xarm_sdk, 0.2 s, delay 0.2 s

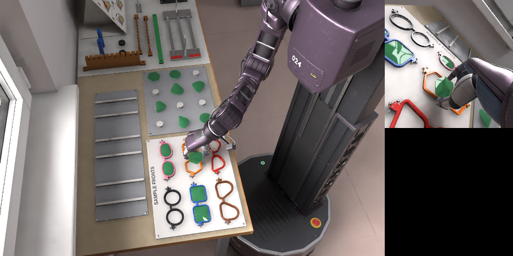R 384 -109 34, 2 0 -100, 91 -41 2, 28, tips 12 11 105, 12 67 106, 6 37 59, -8 34 53, -18 33 48. Base. Camera 761 428 1119, -32 -48 -82, -83 55 1
arm.set_servo_cartesian([384.4, -108.5, 34.4, 179.1, -0.4, 65.7])
arm.set_gripper_position(294)
arm.move_thumb(12.3, 11.5, 104.7)
arm.move_index(12.2, 67.0, 105.5)
arm.move_middle(5.5, 36.9, 58.9)
arm.move_ring(-8.3, 33.6, 52.8)
arm.move_little(-18.0, 33.0, 48.1)
base.move(0.0, 0.0, 0.0)

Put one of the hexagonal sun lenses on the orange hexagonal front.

arm.set_servo_cartesian([398.5, -95.0, 25.9, 178.6, -0.5, 65.7])
arm.set_gripper_position(141)
arm.move_thumb(12.3, 14.7, 104.6)
arm.move_index(12.4, 63.8, 105.4)
arm.move_middle(5.5, 36.8, 59.5)
arm.move_ring(-8.3, 33.6, 52.6)
arm.move_little(-17.9, 33.0, 48.0)
